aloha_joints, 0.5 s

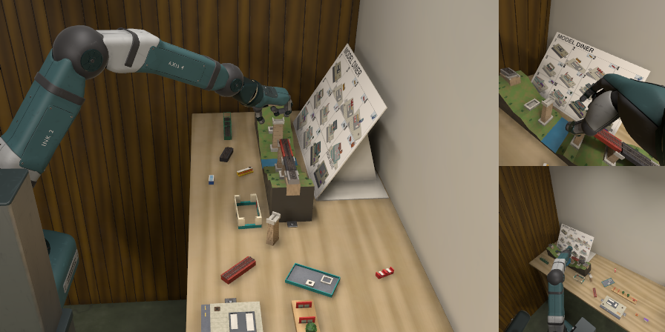R joints 53 30 89 8 31, 508 -542 176, 44 -6 -90, 21 -96 17, 34, tips 15 13 124, 15 80 125, 7 44 74. Torso joints 581. Base. Camera -818 -454 867, 84 -2 -54, -1 -100 1
[0.923, 0.528, 1.556, 0.145, 0.544, 0.35, 0.015, 0.013, 0.124, 0.015, 0.080, 0.125, 0.007, 0.044, 0.074, 0.581, 0.000, 0.000, 0.000]

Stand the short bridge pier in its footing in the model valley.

[0.995, 0.371, 1.749, 0.160, 0.130, 0.35, 0.015, 0.013, 0.124, 0.015, 0.081, 0.125, 0.007, 0.044, 0.074, 0.581, 0.000, 0.000, 0.000]
